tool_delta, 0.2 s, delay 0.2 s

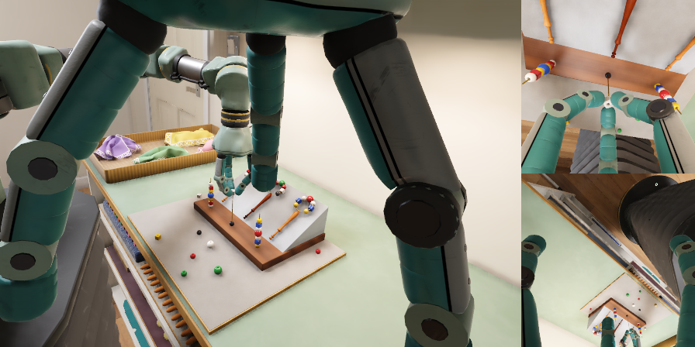R -3 88 116, 0 100 0, -79 0 62, 142, tips 0 -82 147, 71 41 147, -71 41 147. L -42 320 624, 0 100 -3, 99 0 -14, 9, tips 0 12 147, 12 -6 147, -11 -6 147. Base. Camera 448, 3 41 91, 100 -7 0

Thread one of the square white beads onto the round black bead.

L500499516500500500491t500498499i496502498m504502498 B500500500
